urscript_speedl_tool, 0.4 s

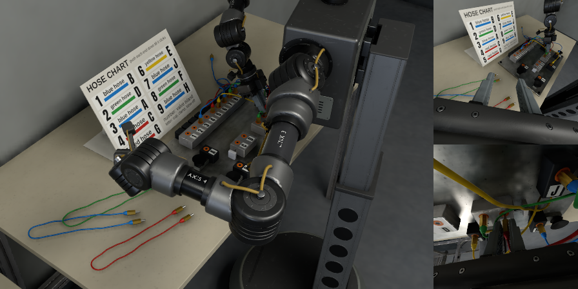R 176 1151 1474, 44 87 -24, 47 0 88, 13. L -163 904 977, 1 50 87, 100 0 -2, 40. Base. Camera 1232, 1 67 74, 100 -1 0

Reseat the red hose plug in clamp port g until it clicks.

speedl(in_tool([0.008, 0.001, 0.004, 0.00, 0.00, 0.00]), a=5) # right
rq_move(254) # right
speedl(in_tool([0.000, 0.000, 0.000, 0.00, 0.00, 0.00]), a=5) # left
rq_move(161) # left
set_base([0.000, 0.000, 0.000])
